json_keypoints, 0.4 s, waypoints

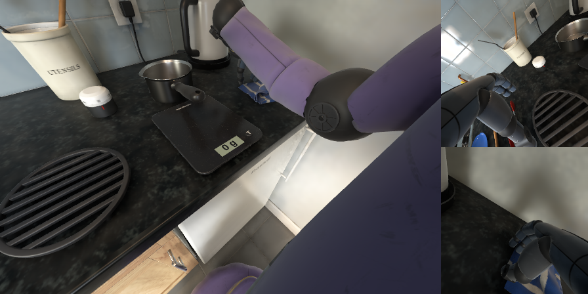R 537 -448 17, 12 -7 -99, -18 -98 5, 36, tips 16 14 106, 26 65 107, 7 65 107. L 456 104 183, 0 0 -100, -100 0 0, 83, tips 17 11 104, 26 -92 107, 7 -92 107. Head -40 48. Camera 205 -50 248, 51 -43 -74, -64 -77 0
{"right": {"points": [522.8, -439.3, 135.6, 542.1, -420.8, 15.3, 532.0, -475.5, 18.2], "thumb": [16.5, 14.1, 105.8], "index": [26.3, 65.4, 106.7], "middle": [7.2, 65.4, 106.7]}, "left": {"points": [456.1, 104.2, 303.0, 404.6, 104.3, 183.1, 507.2, 104.3, 182.9], "thumb": [16.8, 10.8, 104.2], "index": [26.3, -91.8, 106.6], "middle": [7.2, -91.8, 106.6]}, "head": [-0.697, 0.836]}

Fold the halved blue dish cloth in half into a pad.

{"right": {"points": [522.4, -443.2, 132.3, 542.2, -418.6, 12.1, 530.5, -482.5, 14.7], "thumb": [17.4, 10.2, 105.7], "index": [26.3, 69.6, 106.6], "middle": [7.2, 71.6, 106.6]}, "left": {"points": [456.2, 104.2, 302.8, 404.7, 104.3, 182.9, 507.3, 104.3, 182.8]}}
